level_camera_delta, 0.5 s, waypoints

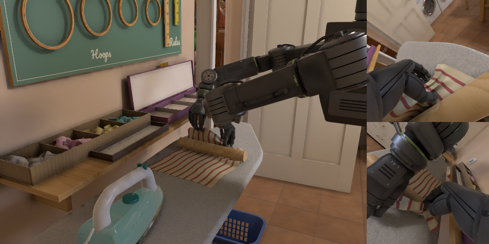R 68 402 1188, 0 100 0, -50 0 -87, 0, tips 12 44 100, 18 47 106, 3 47 106, -10 40 103, -24 41 92. L 171 465 1153, -5 99 -9, -50 -10 -86, 38, tips 13 -14 104, 17 -65 105, 3 -65 105, -11 -66 102, -23 -67 92. Base. Camera 1366, 0 30 95, 100 0 0

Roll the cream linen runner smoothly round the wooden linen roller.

R500500500t507530476i498474486m501485492r500500500l500500500 L498498496500500500482t500490499i500507500m500505499r500507500l500505500
